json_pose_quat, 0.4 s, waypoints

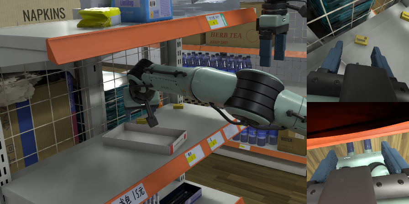R 294 -41 199, 0 0 -100, 0 -100 0, 94. L 608 177 56, 55 -52 -65, -69 -73 0, 61. Camera -71 955 395, 60 -75 -29, -79 -61 -5
{"right": {"position": [0.294, -0.041, 0.199], "rotation": [0.000, 1.000, 0.000, 0.000], "gripper": 0.094}, "left": {"position": [0.608, 0.177, 0.056], "rotation": [0.157, 0.844, -0.335, 0.388], "gripper": 0.061}}

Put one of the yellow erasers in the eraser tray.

{"left": {"position": [0.623, 0.154, 0.047], "rotation": [0.173, 0.828, -0.371, 0.384]}}
